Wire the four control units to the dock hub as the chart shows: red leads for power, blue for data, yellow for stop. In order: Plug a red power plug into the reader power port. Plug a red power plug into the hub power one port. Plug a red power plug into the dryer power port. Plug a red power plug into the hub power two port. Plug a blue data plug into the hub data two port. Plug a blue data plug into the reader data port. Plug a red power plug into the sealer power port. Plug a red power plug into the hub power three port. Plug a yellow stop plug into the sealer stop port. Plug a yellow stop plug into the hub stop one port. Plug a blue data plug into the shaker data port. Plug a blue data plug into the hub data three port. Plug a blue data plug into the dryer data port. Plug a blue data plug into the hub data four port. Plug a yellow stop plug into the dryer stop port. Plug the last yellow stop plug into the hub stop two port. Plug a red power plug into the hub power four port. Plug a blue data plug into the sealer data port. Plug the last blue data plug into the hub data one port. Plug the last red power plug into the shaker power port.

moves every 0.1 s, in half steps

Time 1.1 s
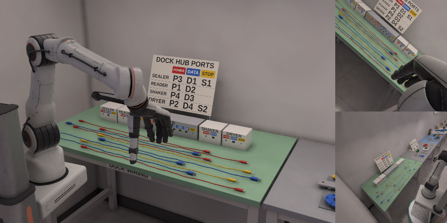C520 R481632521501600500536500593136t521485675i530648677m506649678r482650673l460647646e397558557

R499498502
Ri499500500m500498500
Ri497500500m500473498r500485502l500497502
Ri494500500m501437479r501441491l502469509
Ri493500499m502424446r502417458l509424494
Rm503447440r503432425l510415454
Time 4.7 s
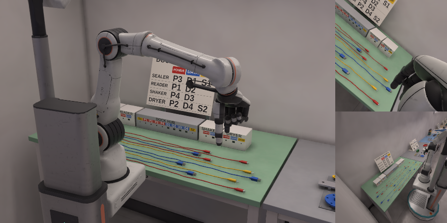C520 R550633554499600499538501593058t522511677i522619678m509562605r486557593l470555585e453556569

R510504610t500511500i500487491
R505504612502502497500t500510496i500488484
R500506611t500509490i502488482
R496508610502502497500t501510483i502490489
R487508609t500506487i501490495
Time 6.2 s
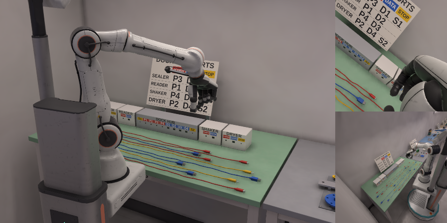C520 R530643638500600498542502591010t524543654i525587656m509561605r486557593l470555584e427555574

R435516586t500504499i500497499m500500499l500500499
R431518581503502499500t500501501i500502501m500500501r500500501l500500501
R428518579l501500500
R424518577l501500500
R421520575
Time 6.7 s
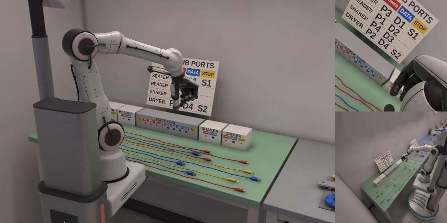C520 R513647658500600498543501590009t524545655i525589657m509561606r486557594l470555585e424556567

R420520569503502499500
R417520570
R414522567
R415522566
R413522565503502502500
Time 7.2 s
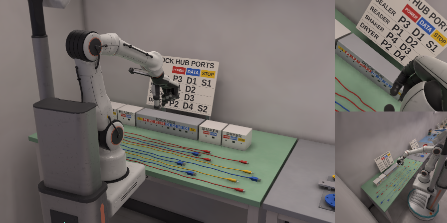C520 R491653677501600499544501590009t524545655i525589657m509561606r486557594l470555585e429556563

R413524565
R412526563
R412524563502500501500
R414524560502502501500
R415526561
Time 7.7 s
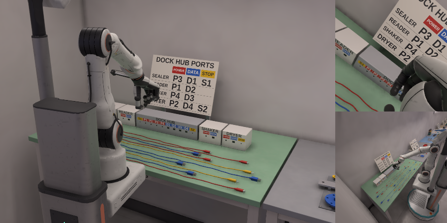C520 R465660696501600499546501589009t524545655i525589657m509561606r486557594l470555585e437555570

R414528563
R414528563502500501500
R415528561
R415528561503502502500
R417528560
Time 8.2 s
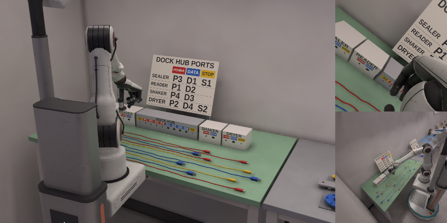C520 R444668711500600499547501588009t524545655i525589657m509561606r486557594l470555585e438555589

R415528561
R417528560502500501500
R415528561
R418528561502502501500
R419530559
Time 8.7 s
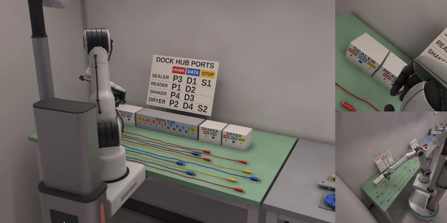C520 R421676728500600499548501588009t524545655i525589657m509561606r486557594l470555585e431561610

R418530561
R419530559
R422530556504502501500
R422532556
R425532553
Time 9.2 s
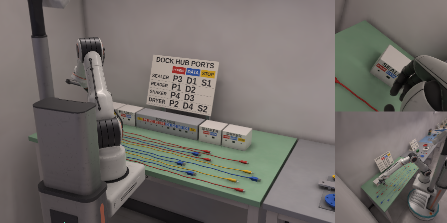C520 R398685745500600500549500587009t524545655i525589657m509561606r486557594l470555585e419572628

R433532549502500501500
R434530547
R435530546
R440528542
R451526537502502501500
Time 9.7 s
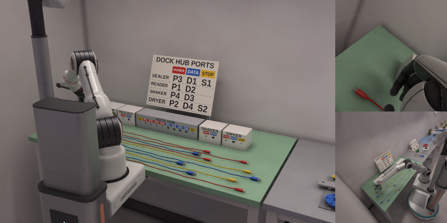C520 R380694758500600499550501587009t524545655i525589657m509561606r486557594l470555585e409588641

R465518527
R477510516
hold
R498498499
R501496498
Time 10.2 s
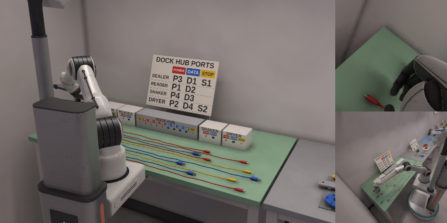C520 R374697762500600499550500586009t524545655i525589657m509561606r486557594l470555585e405595645

hold
R501496498502500501500
hold
R501500498
R497504501
R491510503
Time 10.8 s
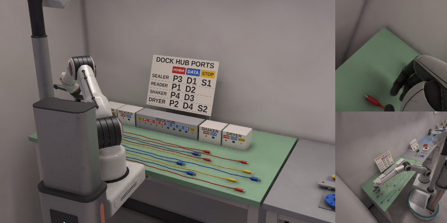C520 R374698763500600500550500586009t524545655i525589657m509561606r486557594l470555585e405595645

R486516507
R482522509
R481526511
R484526509
R492524504
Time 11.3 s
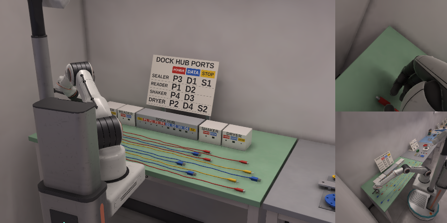C520 R369704766500600500550501586009t524545655i525589657m509561606r486557594l470555585e402603648

R497518501
R498514499
R498510499
R501508498
hold
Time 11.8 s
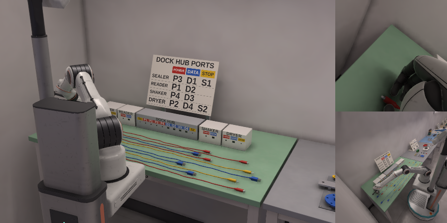C520 R369708766500600500550500586008t524545655i525588656m509561606r486557594l470555585e401605649

Rt500499500i499501501
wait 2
Rt500505500i500497501
hold
Ri500496501
R502506494t500503500i500496501
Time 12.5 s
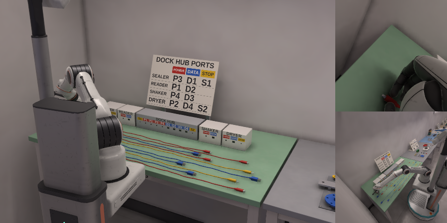C520 R369708767499600501550500586002t524549655i525585656m509561605r486557594l470555585e401606649

Ri500496501
Rt500503500i500496501
Rt500503500i500496501
Rt501503498i501497499m500501499r500500499l500500499
Rt502512493i502489494m500500496r500501496l500501497
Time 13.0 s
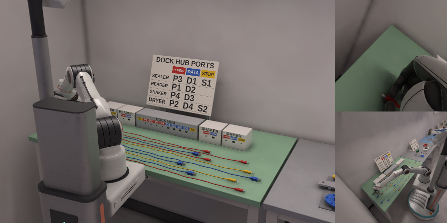C520 R369708767499600501550500586000t524552655i526581656m509561605r486557594l470555585e401605649

Rt503520488i504481488m500499495r500500496l501500496
Rt503521488i504480488m500500495r500500496l501501496
Rt503522489i504480489m500500495r500500496l501501496
Rm500500496r500501496
Rt503521490m500500496r500501496l500501497
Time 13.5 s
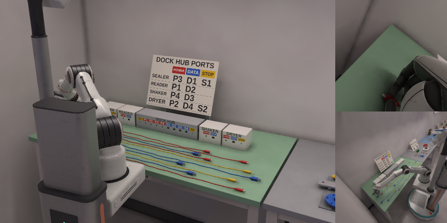C520 R369708766499600501550500586000t525554653i526580655m509561597r486557587l470557578e401605649

Rm500500496r500501496l500501497
R501502496i504479488m500500496r500501496l500501497
R501498496m500500496r500501496l500501497
R501488496
R502474497m500502498r499502498l500501498
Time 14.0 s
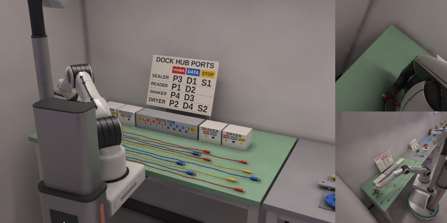C520 R368707766500600500550500586000t524554653i526580655m509561591r486559581l469559574e401605649

R502454497
R502436497
R501426498
R501430498
R501442498
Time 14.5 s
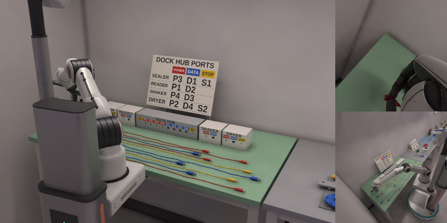C520 R369690766499600500550500586000t524554653i526580655m509563590r486560580l469559573e403599646

R499458497
R501478496
R502490497
hold
hold
hold
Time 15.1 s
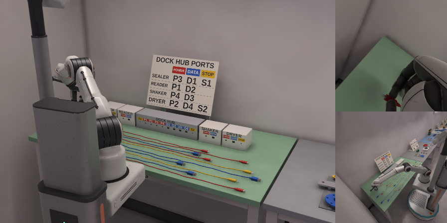C520 R369686766500600500550500586000t524554653i526580655m509563590r486560580l469559573e403597645

hold
hold
R501496496
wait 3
B500501500
R502496497 B501510500
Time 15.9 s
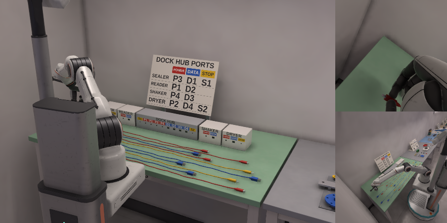C520 R368686766499600500550500586000t524554653i526580655m509563590r486560580l469559573e403597645

B502523500
B502532500
B502529500
B501517500
hold
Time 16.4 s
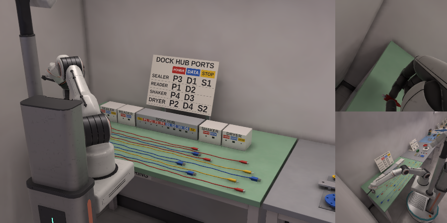C520 R357686771500600500550500586000t524554653i526580655m509563590r486560580l469559573e392597650

hold
hold
hold
hold
hold
hold
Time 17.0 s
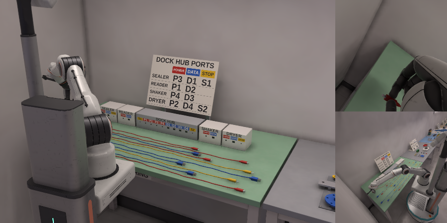C520 R358686771500600500550500586000t524554653i526580655m509563590r486560580l469559573e392597650

R507496493500504500500
R516494487502510501500
R530492477503518502500
R545492470502524504500
R555494462502530504500
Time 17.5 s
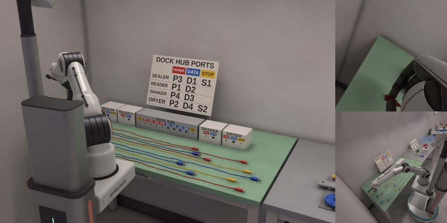C520 R363685767498600502561500580000t524554653i526580655m509563590r486560580l469559573e394592648

R561496456502534504500t504520490i505479486m500501499r500501499
R563496453503536502500
R566496453503538502500
R565498454503536502500
R566498453502536501500
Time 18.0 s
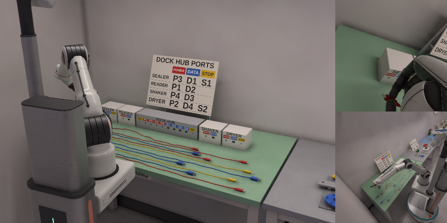C520 R382685755494599508585501552000t525554653i526580655m509564589r486561579l469559572e400582641

R565498454502536501500
R563498453503536499500
R566500453503536499500
R565500454504536501500
R563500453504538501500
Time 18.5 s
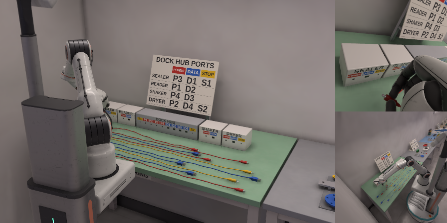C520 R399685743496599515598501521000t525554653i526580655m509564589r486561579l469559572e405576637

R560502454503538499500
R556508460504536498500
R549516463504536498500
R541524467504536498500
R539530471504536498500
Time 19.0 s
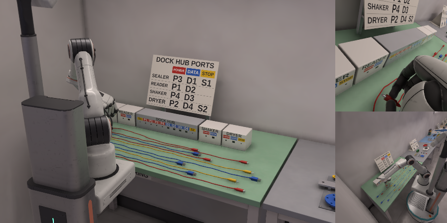C520 R413689734502598520599501487000t525554653i526580655m509564589r486561579l469559572e408574636

R534530475504532498500
R527528477503528499500
R518520483503522499500
R512510489501514498500
R507504493
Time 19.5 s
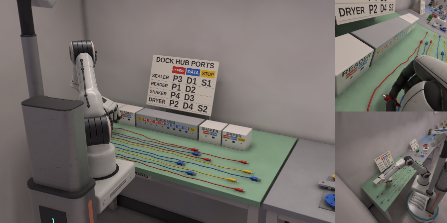C520 R418695730507597522594500467000t525554653i526580655m509564589r486561579l469559572e408577640

hold
hold
hold
R506500506496504502500
R510502517492508504500
R518508534487512505500
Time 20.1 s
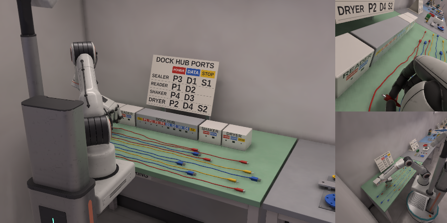C520 R419696731507598520594500465000t525554653i526580655m509564589r486561579l469559572e409580642

R523512544481516507500
R527514549480518508500
R526512547484516509500
R523508537491510506500
R517502528497506505500
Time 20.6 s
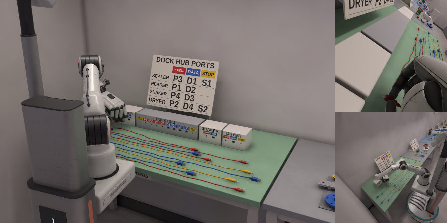C520 R426699743502600502587500451000t525554653i526580655m509564589r486561579l469559572e412598658

R513500521
R512498515
R511498512
R508496513
R507498512501500498500
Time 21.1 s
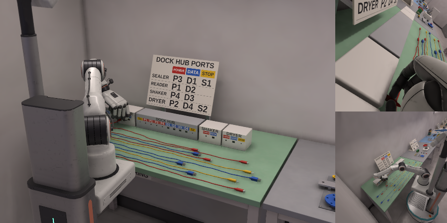C520 R428699748500600502587501450000t525554653i526580655m509564589r486561579l469559572e413603661

R508500510
R508500510502504501500
R508496513502506501500
R510496514501506498500
R510496517501504498500
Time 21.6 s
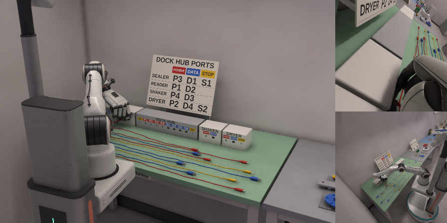C520 R429699750501600502585500447000t523555653i526580655m509564589r486561579l469559572e414608664

R510496514502502501500
R508496513502502501500t504521488i504479487
hold
hold
hold
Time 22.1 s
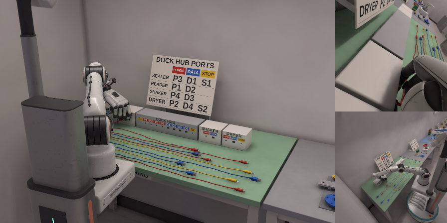C520 R430700751501600503583501444000t522555653i528581656m509564589r486561579l469559572e414611665

R505496503
R503496499
R499496497
R499496494
hold
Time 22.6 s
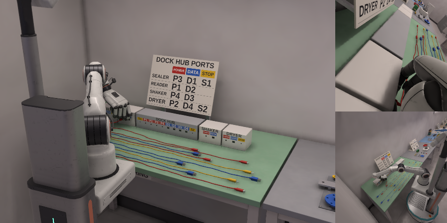C520 R430700751501600503583501445000t523555653i528580656m509564589r486561579l469559572e414609664

hold
Rt503515492i501484491
Rt501505497i500494497
Rt500499500i501500500
Rt500499500i502501500
